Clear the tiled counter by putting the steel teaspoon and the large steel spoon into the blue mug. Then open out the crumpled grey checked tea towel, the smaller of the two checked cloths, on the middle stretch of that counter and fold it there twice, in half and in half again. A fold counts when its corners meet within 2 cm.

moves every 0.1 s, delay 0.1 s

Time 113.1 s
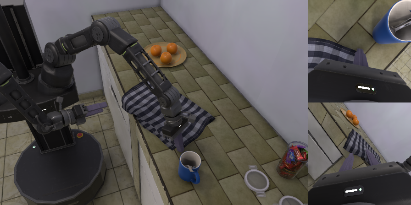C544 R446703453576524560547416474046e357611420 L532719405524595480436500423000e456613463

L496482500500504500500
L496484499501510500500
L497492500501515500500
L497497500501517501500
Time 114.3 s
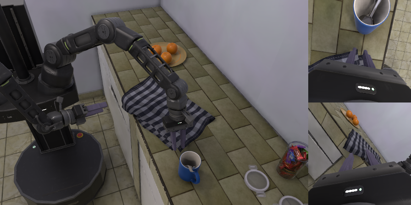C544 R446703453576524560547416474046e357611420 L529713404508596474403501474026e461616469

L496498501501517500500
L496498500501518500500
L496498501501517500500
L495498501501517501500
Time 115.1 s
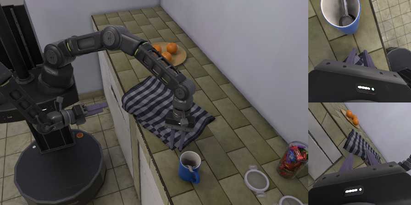C544 R446703453576524560547416474046e357611420 L527713404495597476403500522026e464623468

hold
L498507501500502500503
L498514501500504500500
L498515500
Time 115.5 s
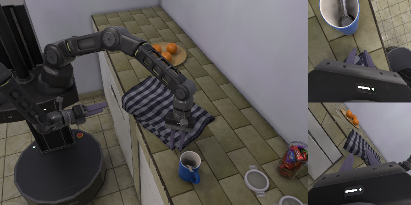C544 R446703453576524560547416474046e357611420 L527714404494597477403500524026e465624468

L498511500500501499471
L498506500
L499500499
L499501498
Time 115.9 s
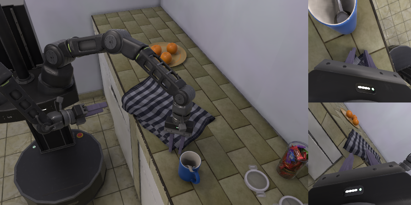C544 R446703453576524560547416474046e357611420 L526719404494597477404501527029e465626468

L499501498
L498501497
L498500495
L498500494
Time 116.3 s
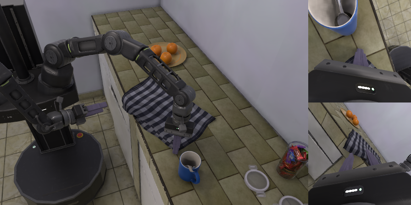C544 R446703453576524560547416474046e357611420 L526719402494597477404501526000e466628466

L498501494
hold
L498500499
hold
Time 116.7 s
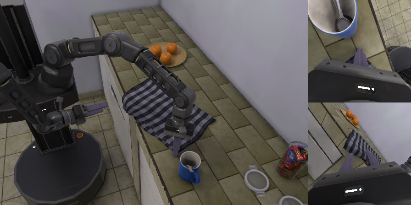C544 R446703453576524560547416474046e357611420 L526719400494597477404501527000e465628465

hold
hold
hold
hold
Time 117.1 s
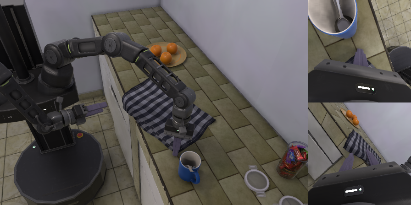C544 R446703453576524560547416474046e357611420 L526719400494597477404501527000e465628465

hold
hold
L498499500499500500520
L498494500
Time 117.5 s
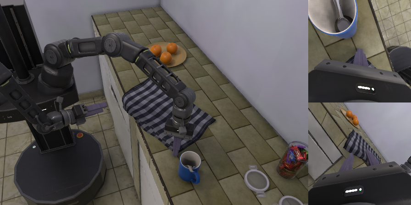C544 R446703453576524560547416474046e357611420 L526719400494597477404501527000e465628465

L499487501
L500480504
L500479506
L499486505
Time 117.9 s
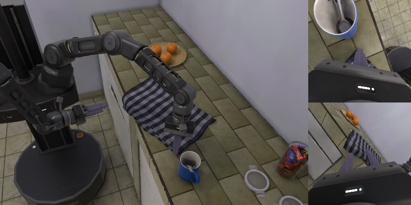C544 R446703453576524560547416474046e357611420 L526715400494597476404501527000e465626466

L499494503
hold
hold
hold
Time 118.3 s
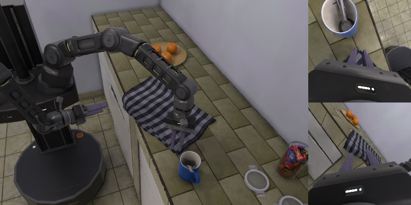C544 R446703453576524560547416474046e357611420 L527711402494597476404501527020e464624467

L496491505501492502516
L493483509503485503500
L492480511503483503500
L492482512502482504500
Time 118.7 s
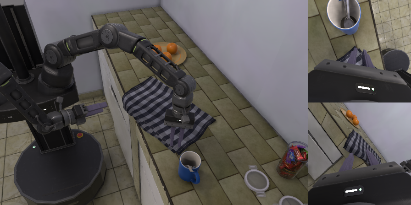C544 R446703453576524560547416474046e357611420 L525707404495597478401497512020e463621468

L492485514502482504500
L490487515503483504500
L488490517503483503500
L487493520503482503500
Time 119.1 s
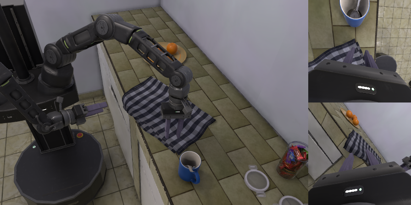C544 R446703453576524560547416474046e357611420 L522701410495598480401492485036e459613471

L486496523503482503500
L485498523502483503500
L485499524502483503500
L485499524503482503500
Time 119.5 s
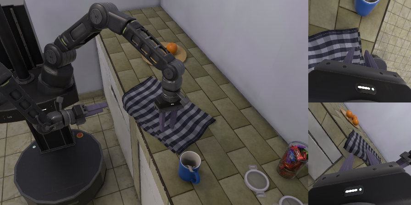C544 R446703453576524561547416474046e357611420 L516700420496598482410489458036e454604477

L485499524503482503500
L484499524502483502500
L485499524502483502500
L485498523502482503500
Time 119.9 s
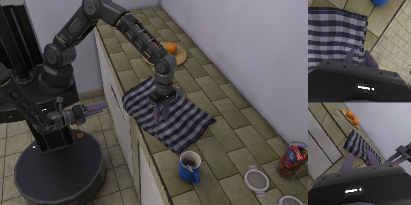C544 R446703453576524561547416474046e357611420 L510700430497599485425488435036e448598482

L485499523503482503500
L485499523503483502500
L485499524502483502500
L485498524502482502500
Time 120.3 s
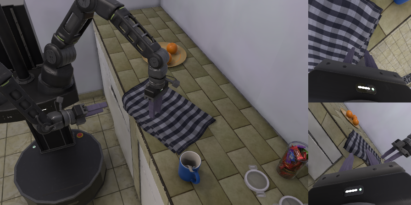C544 R446703453576524561547416474046e357611420 L504700440497599488446488417036e442593486

L485499524502482502500
L485499523502482502500
L485499524503482501500
L485499524503483501500
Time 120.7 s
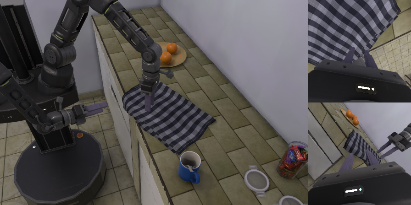C544 R446703453576524561547416474046e357611420 L498700451498599490471489405036e436589491

L485499524502483502500
L485499524502482502500
L485499524502482501500
L485499524502482501500
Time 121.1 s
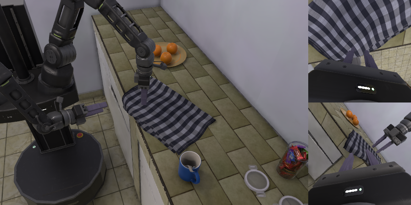C544 R446703453576524561547416474046e357611419 L491700461498600492498492400036e429586496

L485499524502482501500
L485499523502482501500
L485499523502482500500
L485499524502482500500
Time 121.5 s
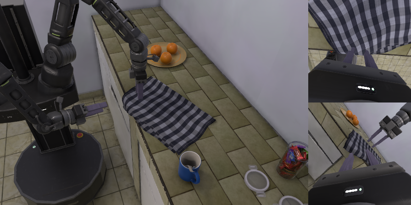C544 R446703453576524561547416474046e357611420 L485700471499600495526495404036e422583500

L485500523502482500500
L486502522502482501500
L487508521502483501500
L487515520502483500500
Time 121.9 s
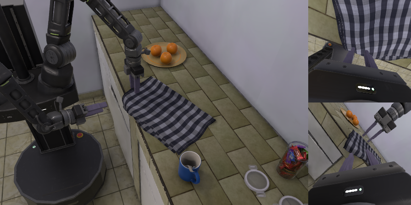C544 R446703453576524560547416474046e357611420 L479702482500600498554498416036e415582503

L489523518502482500500
L491527515502483500500
L495519508501490499500
L497507503
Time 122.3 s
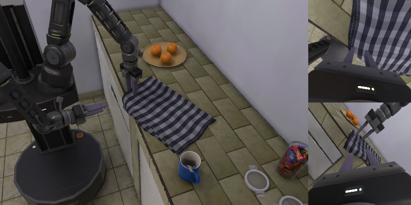C544 R446703453576524560547416474046e357611420 L475712488500600500571500430036e418582502

L498500501500500500500
L499499501500500500500
hold
hold
L497508507
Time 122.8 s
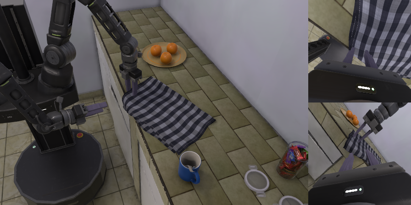C544 R446703453576524560547416474046e357611420 L475712489500600500572500431036e418582502

L497516512
L497517509
L498513503
L499506500
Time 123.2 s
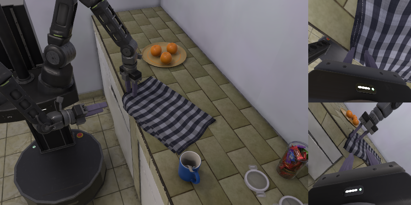C544 R446703453576524560547416474046e357611420 L475718492500600500572500431036e422583501

L499501500
L499500500500500500490
L499500500500500500490
L499500500500500500490
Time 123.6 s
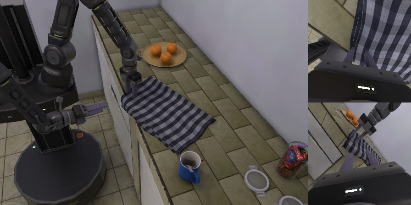C544 R446703453576524560547416474046e357611420 L475720492500600500572500431036e424584500

L499500500500500499490
L499500500500500499490
L499500500499500500490
L500500500499500500491
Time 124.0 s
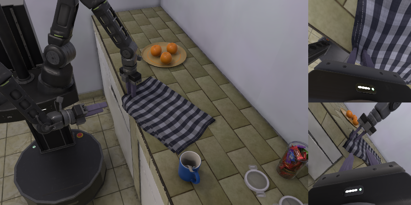C544 R446703453576524560547416474046e357611420 L474720492500600500572500431018e424584500

L500500500500500500492
L499500500500500499492
L499500500500500499492
hold
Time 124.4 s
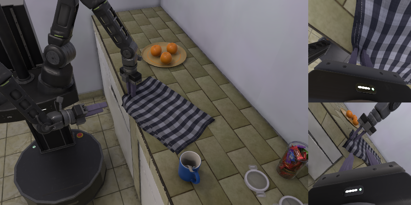C544 R446703453576524560547416474046e357611420 L475720492500600500572500431017e424584500

L499500500500500500494
hold
hold
L499500500500500500495
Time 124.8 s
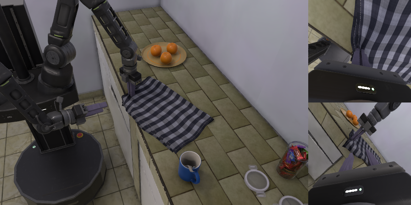C544 R446703453576524560547416474046e357611420 L475720492500600500572500431005e424584500

hold
hold
hold
hold
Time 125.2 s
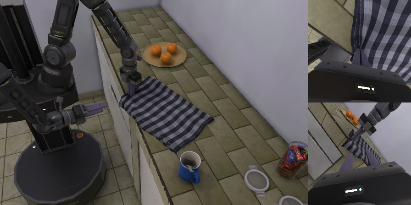C544 R446703453576524560547416474046e357611420 L475720492500600500572500431003e424584500

hold
hold
hold
hold
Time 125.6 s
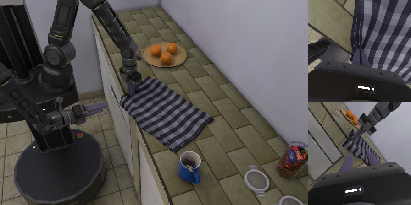C544 R446703453576524560547416474046e357611420 L475720492500600500572500431003e424584500

hold
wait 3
L495494505
L491488509
L492490507
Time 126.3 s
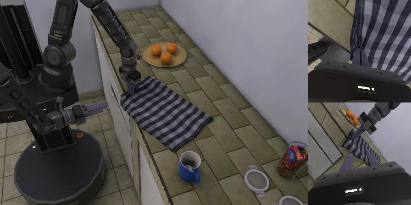C544 R447703453576524560547416474046e357611420 L473718494500600500572500431003e422583501

hold
hold
hold
hold
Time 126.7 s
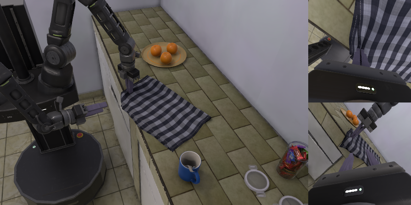C544 R446703453576524560547416474046e357611420 L472716495500600500572500431003e419582502

hold
hold
hold
hold
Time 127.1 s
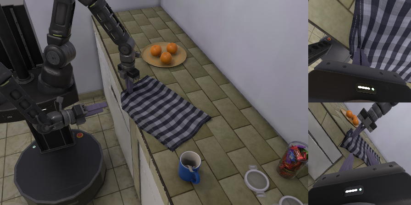C544 R446703453576524560547416474046e357611420 L472716495500600500572500431003e419582502

L499500501500500500540
L498500502500500500540
L498500502500500500540
L498501502500500500540
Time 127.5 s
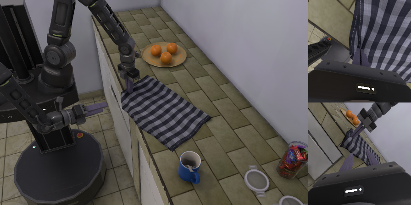C544 R446703453576524560547416474046e357611420 L472717495500600500572500431003e419583502

L498501501500500500540
L499496500500500500540
L501478501500500500539e483495501
L503461504500499500532e471493503
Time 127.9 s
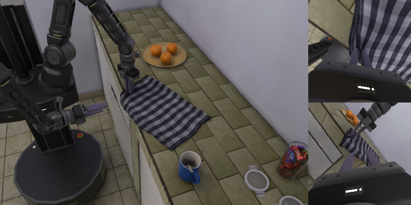C544 R446703453576524560547416474046e357611420 L472715495500600500572500431018e419582502

L505464509500495500500
L509476514500490500500
L512488518500486500500
L514495520500484500500
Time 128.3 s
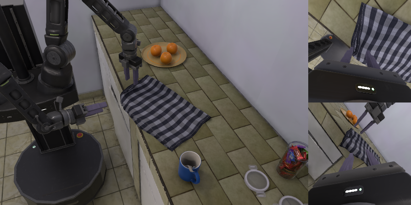C544 R446703453576524560547416474046e357611419 L476702500500600500579500439046e410580503

L514498522500483500500
L513499522500483500500
L513499522500483500500
L514499522500483499500
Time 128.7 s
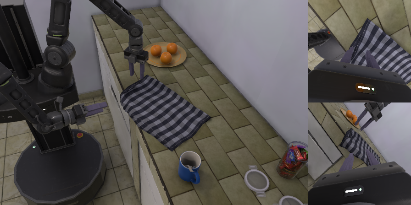C544 R446703453576524560547416474046e357611420 L482702509500600500592500461046e415581502

L514499522500482499500
L514499521500483500500
L513501520500483500500
L512505520500484499500
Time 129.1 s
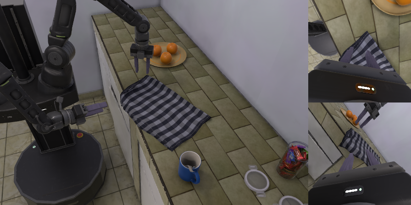C544 R446703453576524560547416474046e357611420 L489702519500600500599500487046e422583502

L512516520500490499500
L512525518501496500500
L507519512
L502507505500499499500
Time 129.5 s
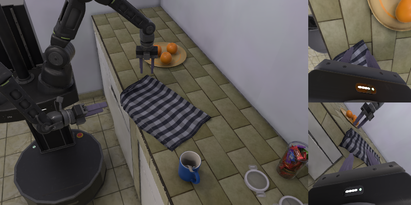C544 R446703453576524560547416474046e357611419 L494710527499600500600501500046e432588501

L499500501
hold
hold
hold
hold
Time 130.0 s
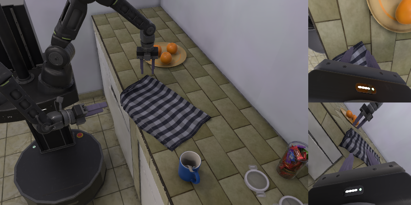C544 R446703453576524560547416474046e357611419 L495711527500600500600500501046e434589501

L500512505
L500524509
L500523507
L499514503
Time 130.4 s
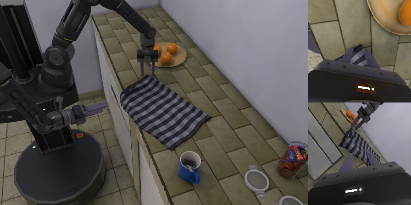C544 R446703453576524560547416474046e357611419 L495717530500600500600500501046e438591501

L499506500
L499501500
hold
L499501500500500500490
L499501500500500500490
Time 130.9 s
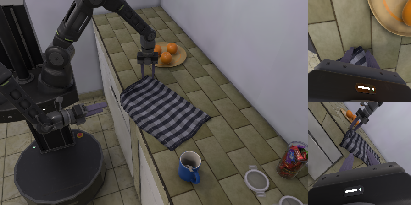C544 R446703453576524560547416474046e357611419 L495720530500600500600500501046e441593501

L499501500500500500490
hold
hold
L499501500501500499490
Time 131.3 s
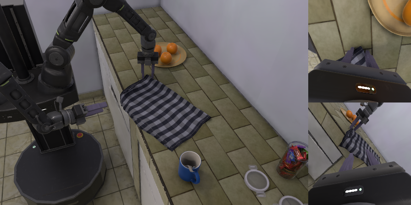C544 R446703453576524560547416474046e357611419 L495720530500600499600500501037e441593501

L499501500501500499490
L499501500500500500490
hold
L499501500500500499490
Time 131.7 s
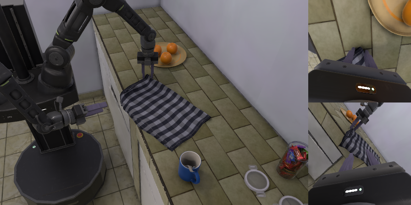C544 R446703453576524560547416474046e357611419 L495720530500600500600500501031e441593501

L499501500500500499490
L499501500500500500490
L500501500501500500492
L500501500501500499494
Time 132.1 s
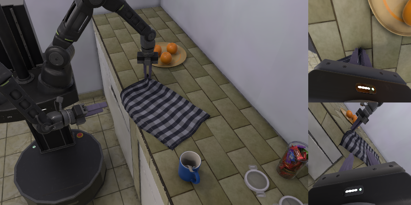C544 R446703453576524560547416474046e357611419 L495720530500600499600500500011e441593501

hold
hold
hold
hold
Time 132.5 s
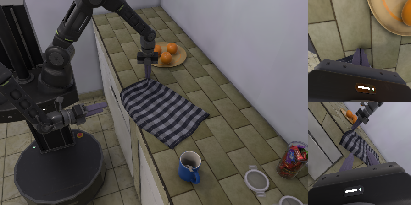C544 R446703453576524560547416474046e357611419 L495720530501600500600499500003e441593501

hold
hold
hold
hold
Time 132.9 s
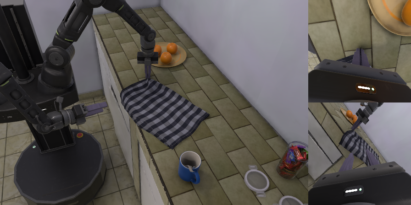C544 R446703453576524560547416474046e357611419 L495720530501600500600499500003e441593501

hold
hold
hold
hold
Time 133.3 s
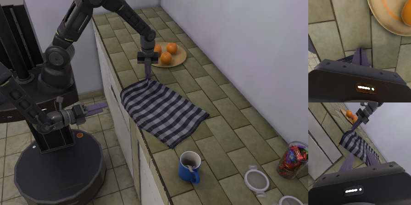C544 R446703453576524560547416474046e357611420 L495720530501600500600499500003e441593501

hold
hold
hold
hold
